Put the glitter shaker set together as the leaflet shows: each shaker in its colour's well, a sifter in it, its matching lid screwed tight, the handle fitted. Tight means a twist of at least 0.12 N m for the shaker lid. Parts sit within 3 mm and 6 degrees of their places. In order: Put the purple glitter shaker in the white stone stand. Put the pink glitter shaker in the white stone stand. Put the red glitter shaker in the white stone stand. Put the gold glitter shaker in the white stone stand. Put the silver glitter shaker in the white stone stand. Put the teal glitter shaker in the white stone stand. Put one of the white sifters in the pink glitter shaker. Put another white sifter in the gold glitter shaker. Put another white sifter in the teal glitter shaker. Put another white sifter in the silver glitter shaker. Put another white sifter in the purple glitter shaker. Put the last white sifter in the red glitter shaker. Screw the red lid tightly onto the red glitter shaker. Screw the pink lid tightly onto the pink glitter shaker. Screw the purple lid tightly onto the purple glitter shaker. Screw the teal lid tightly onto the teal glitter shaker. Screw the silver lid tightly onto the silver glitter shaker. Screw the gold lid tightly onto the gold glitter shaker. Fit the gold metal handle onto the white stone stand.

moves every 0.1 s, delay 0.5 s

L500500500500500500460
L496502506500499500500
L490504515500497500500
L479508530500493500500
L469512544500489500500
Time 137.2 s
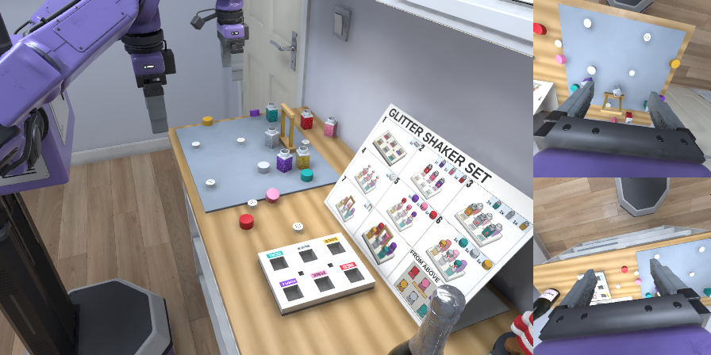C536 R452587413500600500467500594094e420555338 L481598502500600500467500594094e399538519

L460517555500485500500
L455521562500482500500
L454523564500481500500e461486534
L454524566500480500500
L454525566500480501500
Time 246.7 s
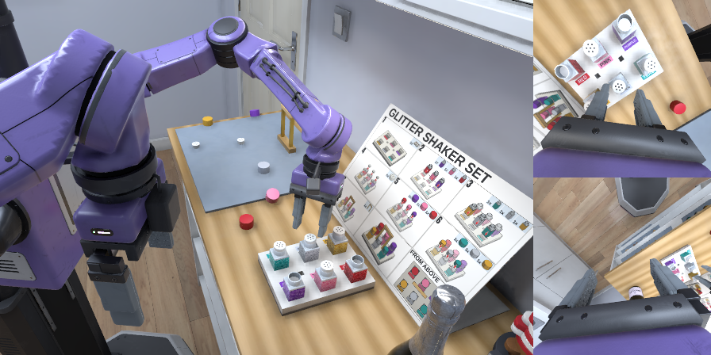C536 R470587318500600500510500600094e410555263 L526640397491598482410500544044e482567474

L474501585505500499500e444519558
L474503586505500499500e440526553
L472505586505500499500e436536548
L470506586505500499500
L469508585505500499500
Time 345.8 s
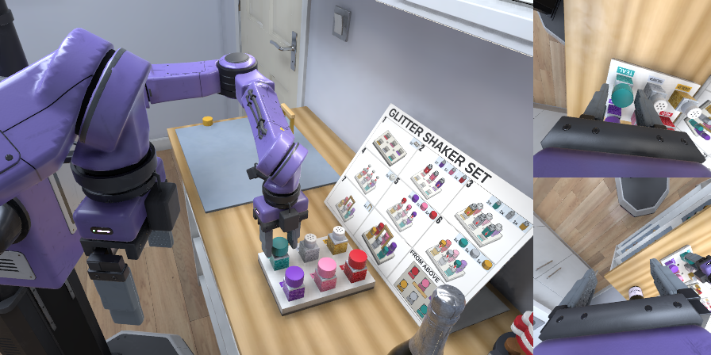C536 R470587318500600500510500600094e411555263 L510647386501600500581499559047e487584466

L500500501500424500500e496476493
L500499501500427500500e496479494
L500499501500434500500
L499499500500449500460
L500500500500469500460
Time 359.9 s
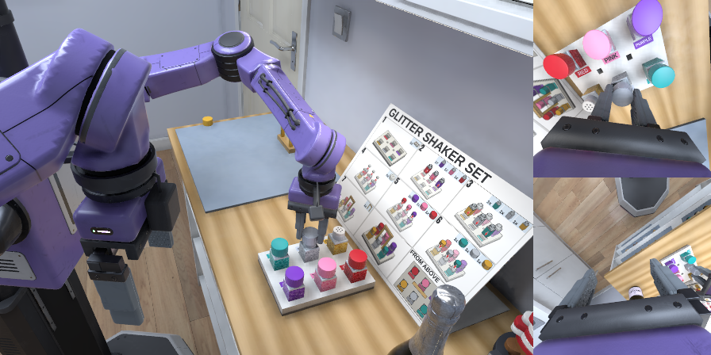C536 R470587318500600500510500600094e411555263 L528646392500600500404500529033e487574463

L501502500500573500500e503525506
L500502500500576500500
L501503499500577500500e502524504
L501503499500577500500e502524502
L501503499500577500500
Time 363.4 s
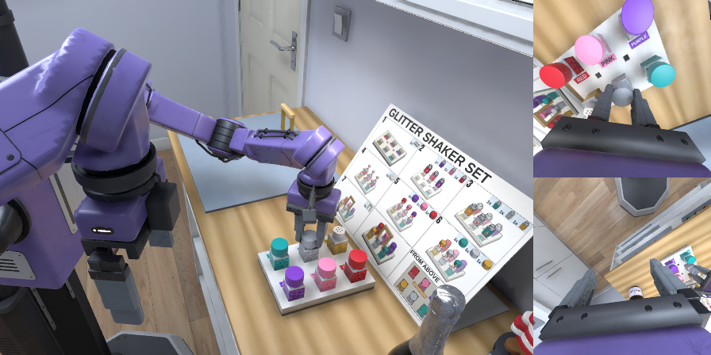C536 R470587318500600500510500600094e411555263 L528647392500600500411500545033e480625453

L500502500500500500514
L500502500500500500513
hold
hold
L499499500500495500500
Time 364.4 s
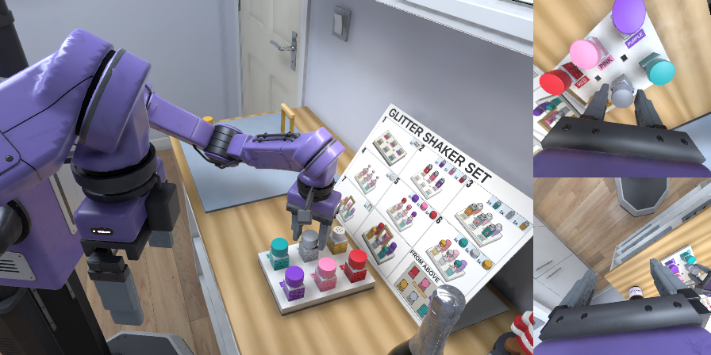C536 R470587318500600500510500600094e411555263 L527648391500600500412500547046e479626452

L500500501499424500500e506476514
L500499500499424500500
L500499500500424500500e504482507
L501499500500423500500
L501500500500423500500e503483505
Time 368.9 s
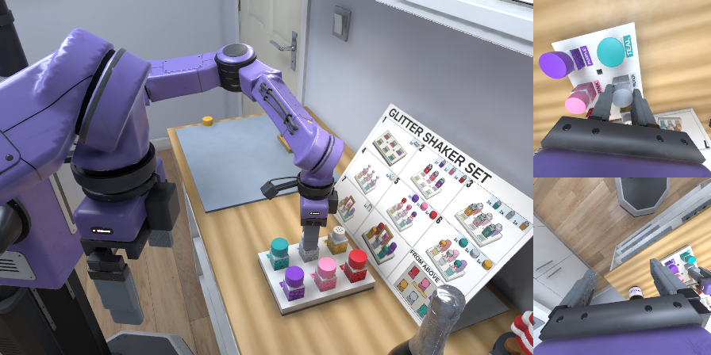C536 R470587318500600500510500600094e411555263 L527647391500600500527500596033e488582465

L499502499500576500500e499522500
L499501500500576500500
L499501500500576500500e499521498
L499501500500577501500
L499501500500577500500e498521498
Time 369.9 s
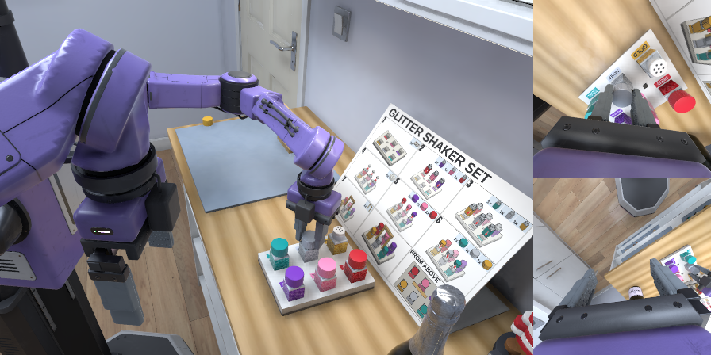C536 R470587318500600500510500600094e411555263 L527648392500600500570500428033e487598466

L500502499500577501500
L500502499500577500500e496520493
L500502500500576500500
L500501500500576500500e494521494
L500501500500576500500
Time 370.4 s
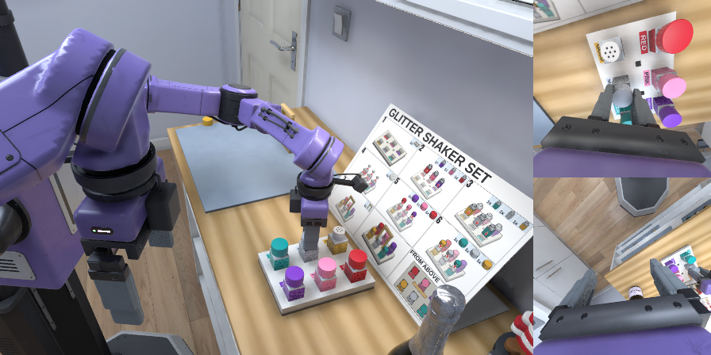C536 R470587318500600500510500600094e411555263 L527648392500600500473500404033e486605464

L500501500500574500500e494521491
L500501499500566500500e491528485
L500501499500556500500e482545470
L500501500500538500500e482542470
hold
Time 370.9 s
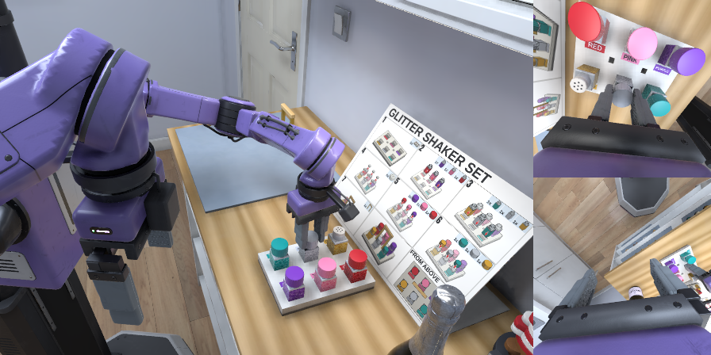C536 R470587318500600500510500600094e411555263 L528648392500600500403500476033e485612461

L501502500500509500500
hold
hold
hold
L500502500500501500514
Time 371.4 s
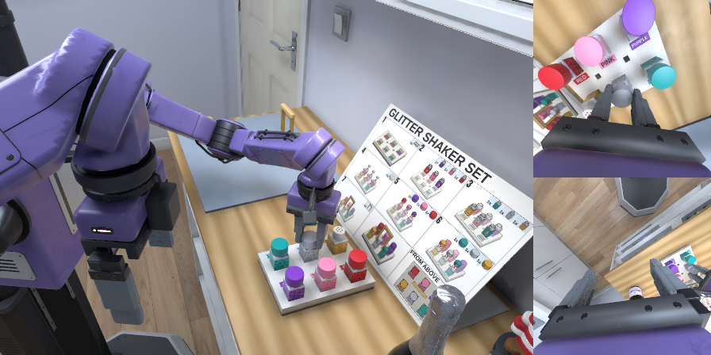C536 R470587318500600500510500600094e411555263 L527648391500600500410500543034e480625453

L500502500500501500513
L500501500
hold
L500494500
L501484501500499500500
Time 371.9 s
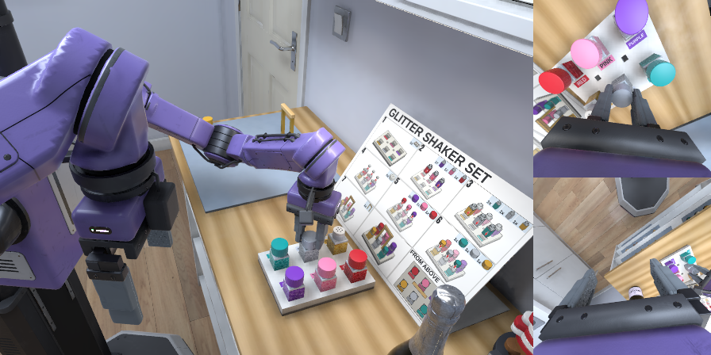C536 R470587318500600500510500600094e411555263 L527648391500600501411500546042e479626452

L499475506500496500509e513471520
L494470516500490500500e514463535
L486473532500483500500e508464552
L477480552499474500500
L469489568499467500500e483472583
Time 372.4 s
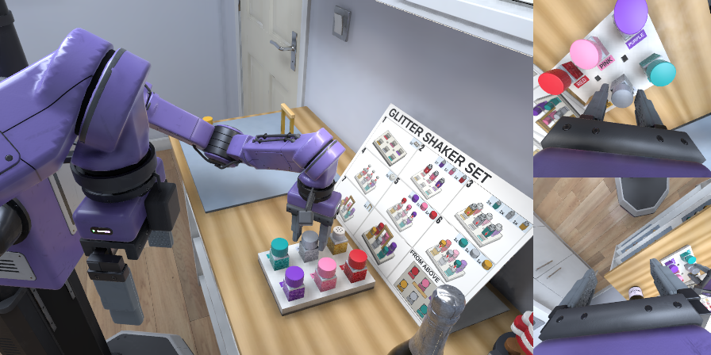C536 R470587318500600500510500600094e411555263 L528647391500600500411500546047e480625452

L465498578499461501500e470476588
L462504582500458502500e458480586
L460507582500456502500e448483580
L460508581500454502500e439482575
L460509581501453501500e431473570
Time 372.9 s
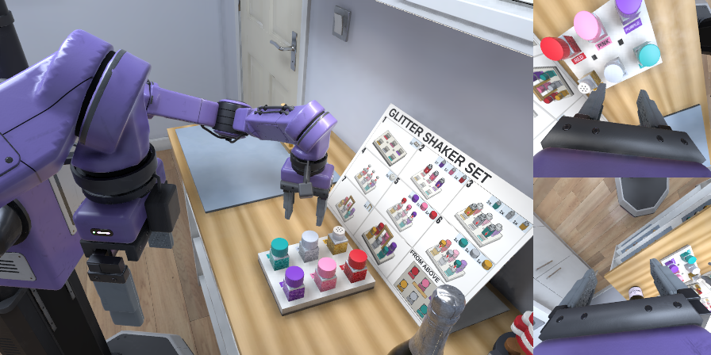C536 R470587318500600500510500600094e411556263 L522637405501600500403501524056e482613473

L461509581501451501500e424464563
L462509581500451501500
L462510580500450501500
L462509579500450501500
L461509579500449501500
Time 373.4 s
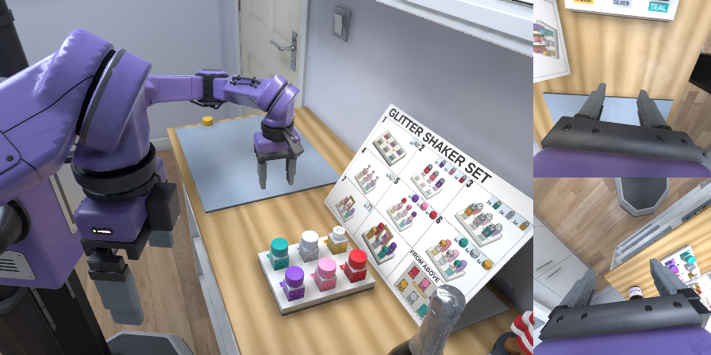C536 R470587318500600500510500600094e411555263 L508640437501600499406500465056e462605505

L460509580500449501500e411444505
L460509581500449501500
L460509581501450501500
L461509581501451500500
L463509580501452500500
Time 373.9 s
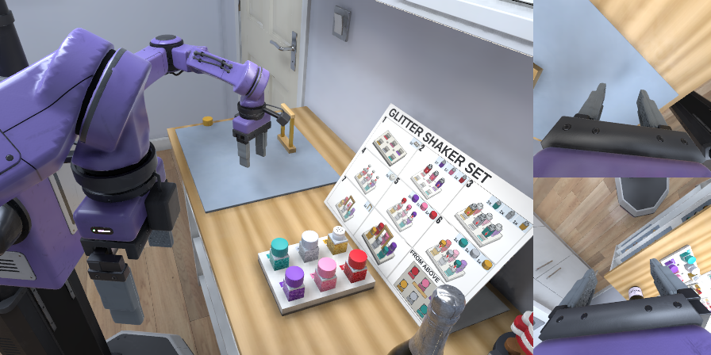C536 R470587318500600500510500600094e411555263 L493644469500600499449500414056e428587522

L464509579501453500500e457477481
L464509577500454500500e467480482
L464510576500455500500e475485485
L464511576501457500500
L465511575501460501500
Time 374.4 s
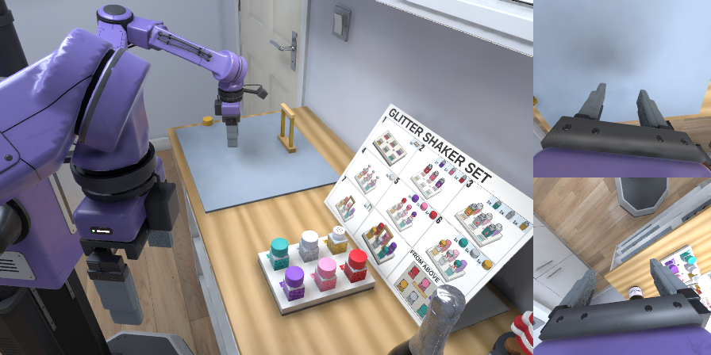C536 R470587318500600500510500600094e411555263 L477647501500600500516499401056e398570518

L466510572501464501500
L469508564501470501500
L475505550501478500500
L483503534501485500500
L491501518
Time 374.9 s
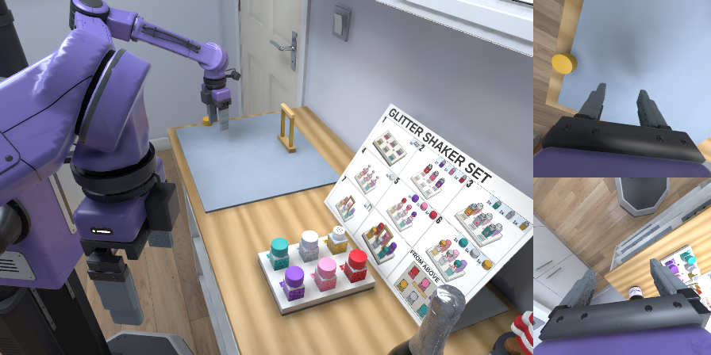C536 R470587318500600500510500600094e411555263 L463651531500600499570499428056e388565512

hold
hold
hold
L500509499
L499517499
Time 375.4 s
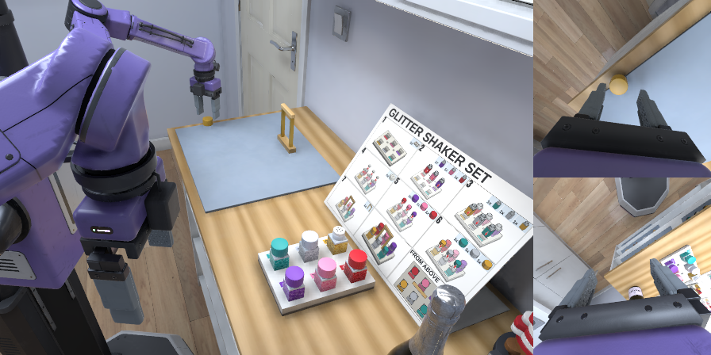C536 R470587318500600500510500600094e411555263 L454654550500600500588500453056e387565512

L499523499
L500522500
L500516500
hold
hold
L500500500500500500460
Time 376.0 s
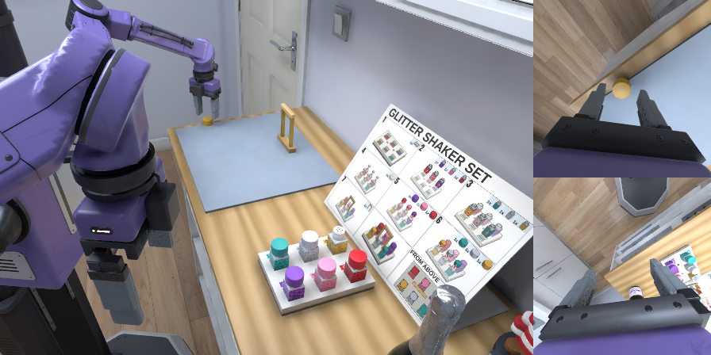C536 R470587318500600500510500600094e411555263 L453657550500600500589500454056e388566513

L500500500500500500460
L500500500500500500460
L500500500500500500490
L500500500500500500490
L500500500500500500490
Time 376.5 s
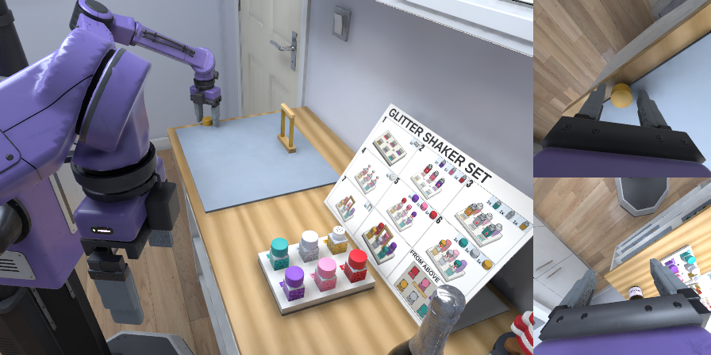C536 R470587318500600500510500600094e411555263 L453662551500600500589500454056e389568514

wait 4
L504493496500497500500
L510487490500493500500
L523481476500485500500
L537481461500477500500
L548483448500469500500
L554486441500463500500
L555487436499459500500e536490507
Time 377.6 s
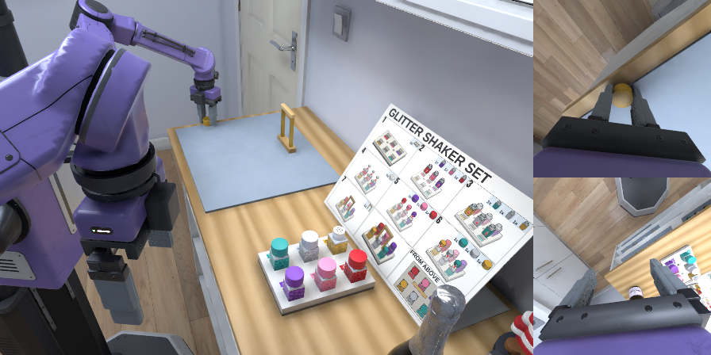C536 R470587318500600500510500600094e411555263 L454661550500600500589500455033e389567514

L554487433499456500500
L553488431499454499500
L552490430500452499500
L550491429500451499500e542528514
L548492428499450500500e543550517
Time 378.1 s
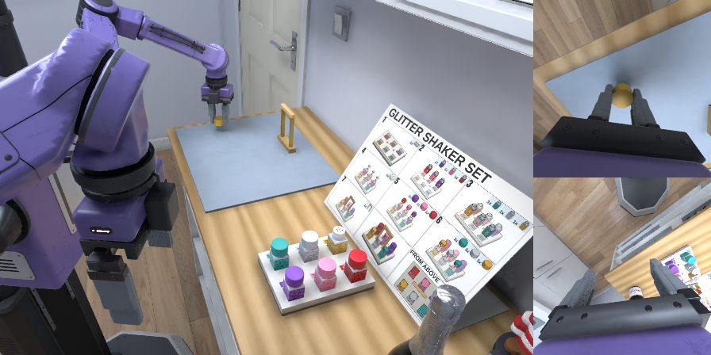C536 R470587318500600500510500600094e411555263 L469654533500600501599500490033e398563515

L549490427499448500500e548569516
L550488426499447500500e559577507
L550487426500447500500e569573497
L549487426501447499500e573560485
L546487426501448499500e574544475
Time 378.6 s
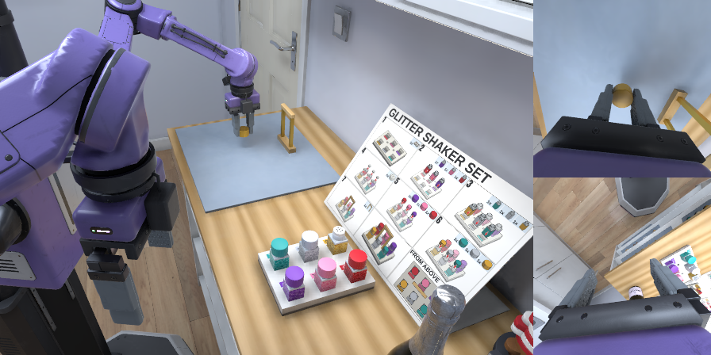C536 R470587318500600500510500600094e411555263 L490650505500600501586500551033e415568520

L542487426501448499500e572531468
L539487426501448500500
L537488425500449500500
L536489423500450500500
L536489420500451499500e560497446
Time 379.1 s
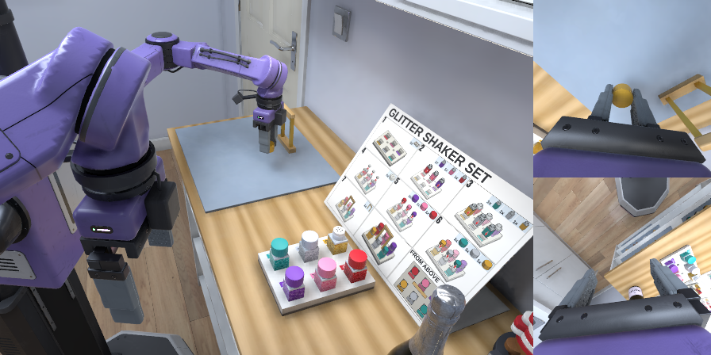C536 R470587318500600500510500600094e411555263 L509645476499600499532501595033e441595518

L536488418500452499500e556492441
L535488417500453499500e552489434
L532490417500454499500e545486431
L528494417500457499500e537487429
L523500423499461499500e529490432
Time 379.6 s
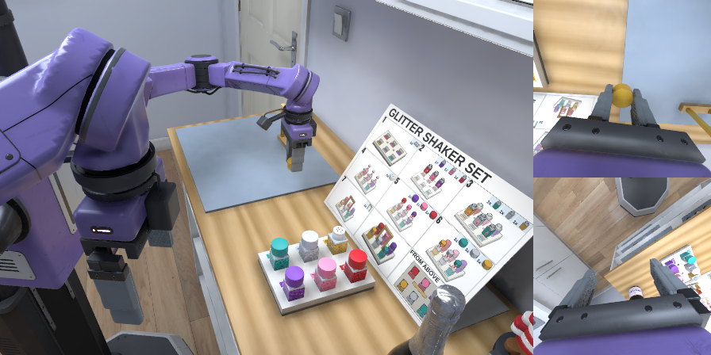C536 R470587318500600500510500600094e411555263 L525641446499600500464500593033e467599501

L519506432499467499500e520490440
L514513450499475499500e512490456
L510517467499482499500
L505515484499489499500
hold
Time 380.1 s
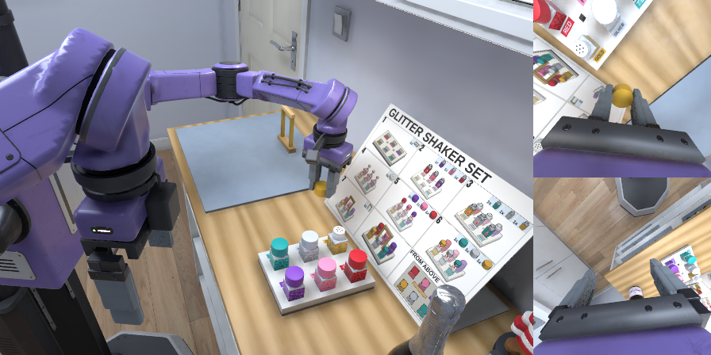C536 R470587318500600500510500600094e411555263 L539637414499600501416498555033e485594474

hold
L500502500
hold
hold
L500503500500494500500
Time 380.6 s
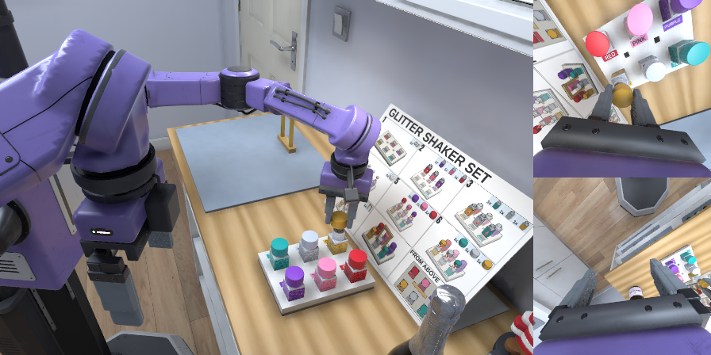C536 R470587318500600500510500600094e411555263 L543641397500600501404499528033e489592461

L500505500500488500500e500491501
Re500499500 L500506500500484500500e500478501
L500506500500482500500e499463499
L500507500500482500500e498454494
L500508500499481500500e496451490
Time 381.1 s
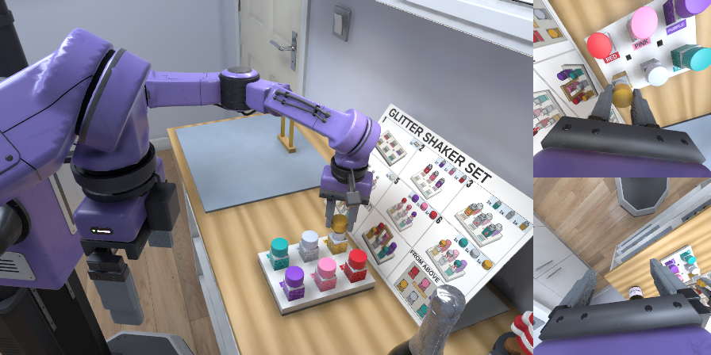C536 R470587318500600500510500600094e411555263 L543642397500600500404500527033e489592461

L501509501499481500500e495453484
L501511502500481500500e493459481
L501512503500486501500e494471483
L501510502500494500500e496482487
L501504501500513500500e497487489
